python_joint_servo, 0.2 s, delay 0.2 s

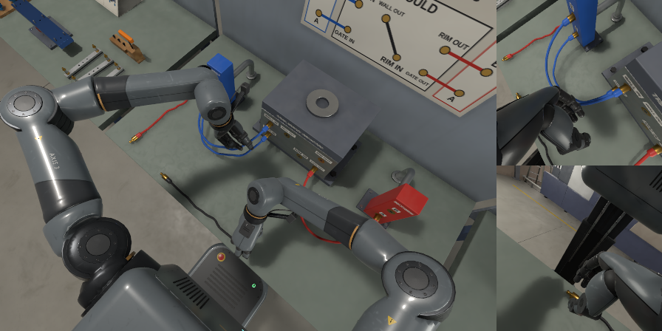R joints 94 27 -109 97 -47 73 65, 282 20 84, -2 -12 -99, -100 -7 3, 31, tips 17 23 123, 26 70 125, 6 71 124, -13 40 66. L joints 66 90 -71 109 -79 70 -55, 493 213 188, 9 -71 -70, -2 -71 71, 31, tips 17 -23 124, 26 -70 125, 6 -71 125, -13 -41 67. Torso joints 715. Base. Camera 250 6 871, 27 21 -94, 63 -78 0
right.servo_j([1.639, 0.480, -1.895, 1.692, -0.828, 1.270, 1.138])
right.gripper.move(0.031)
right.move_thumb(0.017, 0.023, 0.123)
right.move_index(0.026, 0.070, 0.125)
right.move_middle(0.006, 0.071, 0.124)
right.move_ring(-0.013, 0.040, 0.066)
left.servo_j([1.159, 1.578, -1.242, 1.909, -1.381, 1.229, -0.958])
left.gripper.move(0.031)
left.move_thumb(0.017, -0.023, 0.124)
left.move_index(0.026, -0.070, 0.125)
left.move_middle(0.006, -0.071, 0.125)
left.move_ring(-0.013, -0.041, 0.067)
torso.move(0.715)
base.move(0.000, 0.000, 0.000)

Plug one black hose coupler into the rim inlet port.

right.servo_j([1.553, 0.360, -1.929, 1.594, -0.788, 1.154, 1.196])
right.move_thumb(0.017, 0.024, 0.123)
right.move_index(0.026, 0.071, 0.125)
right.move_middle(0.006, 0.071, 0.125)
right.move_ring(-0.013, 0.040, 0.067)
left.servo_j([1.176, 1.577, -1.263, 1.909, -1.379, 1.224, -0.956])
left.move_thumb(0.017, -0.022, 0.124)
left.move_index(0.026, -0.071, 0.125)
